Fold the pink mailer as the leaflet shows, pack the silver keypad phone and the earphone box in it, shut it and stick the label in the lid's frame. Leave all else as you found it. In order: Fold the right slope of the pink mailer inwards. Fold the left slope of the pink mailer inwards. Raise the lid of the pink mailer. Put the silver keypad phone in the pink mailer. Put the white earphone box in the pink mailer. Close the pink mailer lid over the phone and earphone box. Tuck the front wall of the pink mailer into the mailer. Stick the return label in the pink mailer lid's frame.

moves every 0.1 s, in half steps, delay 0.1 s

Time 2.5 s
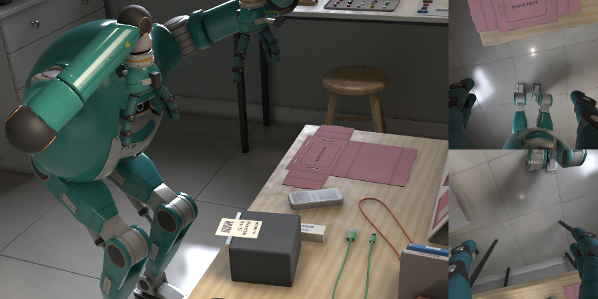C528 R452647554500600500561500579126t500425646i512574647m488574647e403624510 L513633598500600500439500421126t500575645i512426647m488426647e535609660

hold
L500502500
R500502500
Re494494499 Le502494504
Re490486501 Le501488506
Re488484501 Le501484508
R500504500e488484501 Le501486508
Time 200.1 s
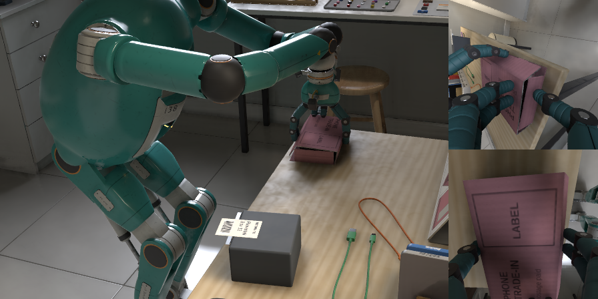C528 R550675581500600501405500533105t500439646i512561646m488561647e495614530 L553672606479565427510576564025t500522645i512480647m488480647e534661712

Rt500513501i500488501m500489501
Rt500513501i500487501m500488501
hold
Rt500513501i500488501m500489501
hold
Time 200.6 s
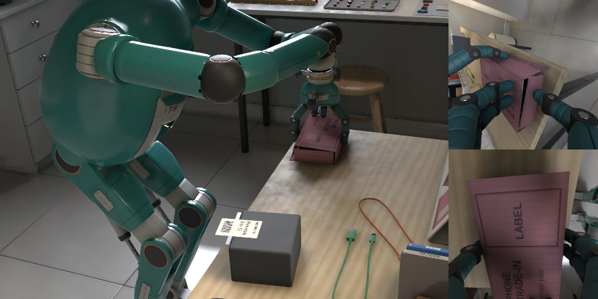C528 R550675581500600500405500533097t500443646i512557647m488557647e495614530 L553672606479565427510576564025t500522645i512480647m488480647e534661712

Rt500513501i500489501m500490501
hold
Rt500513500i500489500m500490500
R500500500498500498500 L500502500
L500506500
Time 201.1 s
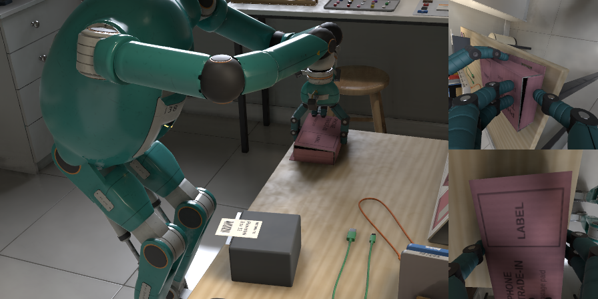C528 R550675581500600500405500533093t500444646i512555647m488555647e495614530 L553672606479565427510576564025t500522645i512480647m488480647e534661712

R500500500498500496500 L500506500
L500506500
R500502500498500496500
R502502500498500496500
R500502500498500496500 L500504500
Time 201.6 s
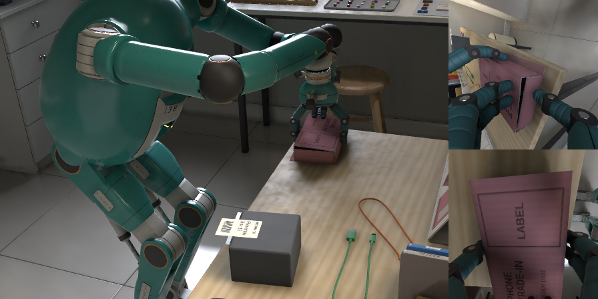C528 R550675581504600499405504532093t500444646i512555647m488555647e494613529 L553673606479564426510576564026t500522645i512479647m488479647e534661712

R500502500498500496500 L500506500i500501500
R500502498499502494500
R500502498 Lm500502499
R500502498498500496500 L500504500i500502499
R500504498498500496500
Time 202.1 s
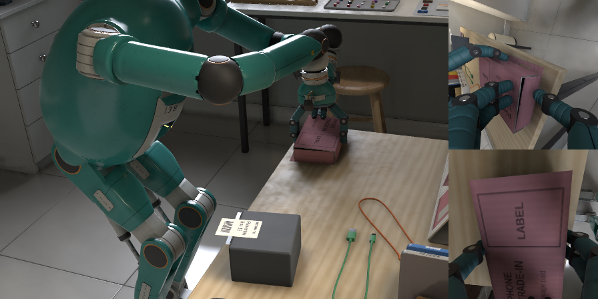C528 R550675581507600498406508533093t500445646i512555646m488555647e494613528 L553674606479564426510576564027t500522645i512478647m488478647e533662712

R500502498498500496500 L500504500
R500502500 L500506498i500502500
Lm500503499
Lm500504499
hold
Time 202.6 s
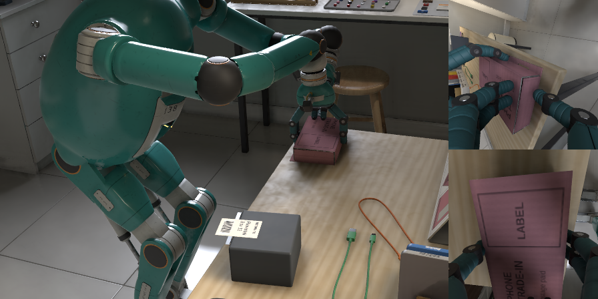C528 R550676581509600497406509533093t500445646i512555646m488555647e493614528 L553674606479564426510576564026t500522645i512479647m488478646e533662712

hold
Rt500506501i500494501m500495501 Lm500504500
Rt500501500i500500501m500500501 Li500502500m500505500
Rt500499500i500502500m500502500
Rt500498500i500503500m500503500
Rt500498500 L500504500m500505499
Ri500501500m500501500
hold
R500500500m500499500
hold
Lm500506498
L500506500
Li500501499
R500500500
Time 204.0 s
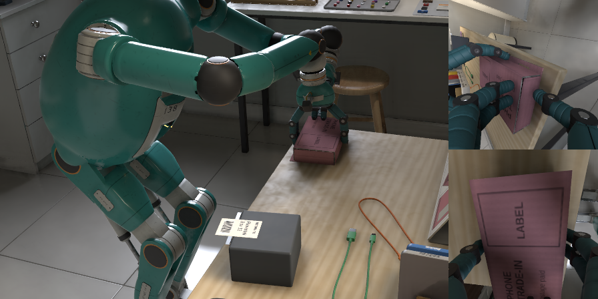C528 R550676581510599497406510532100t500441646i512558647m488558647e493614528 L553674606479564426510577564026t500522645i512480646m488479647e533662712

L500508502
hold
hold
Li500502500m500508498
hold
hold
R502500500 L500506500m500509498
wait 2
R502500500 L500504500i500502500m500509498
hold
L500504500m500509498
Lm500509498
L500502500
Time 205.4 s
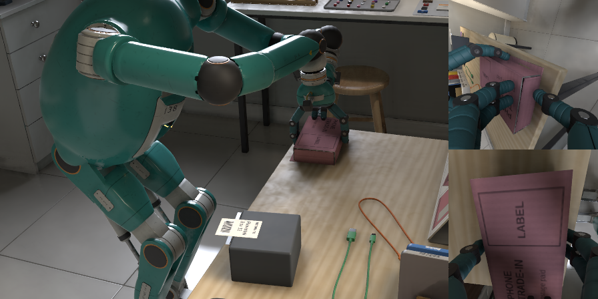C528 R550676581510599497406510532100t500441646i512558647m488558647e493614528 L553674606479564426510577563025t500522645i512480647m488479647e533662712

L500502502
hold
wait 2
R498502500 Li500500499
hold
R498500500
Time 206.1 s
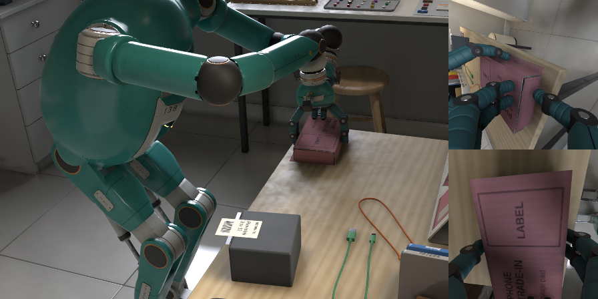C528 R550676581510599497406510533100t500441646i512558647m488558647e493614528 L553674606479564426510576564025t500522645i512480646m488480647e533662712

Li500499500
Li500499501
L500504500
L500506500m500507497
Rt500500499
L500508502
L500508502
L500510502m500508498
L500510500
